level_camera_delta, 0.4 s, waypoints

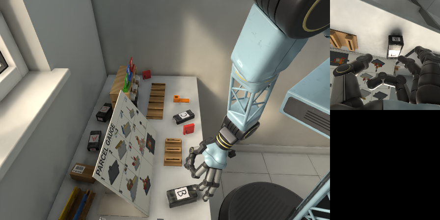R 100 740 464, -50 86 -12, 23 0 -97, 70, tips 0 -47 176, 30 87 178, 0 47 178, -30 -25 119. Base. Camera 840, 0 67 74, 100 0 0

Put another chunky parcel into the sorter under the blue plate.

R502514465500499500499t500500501i500499500m500500500r500500500
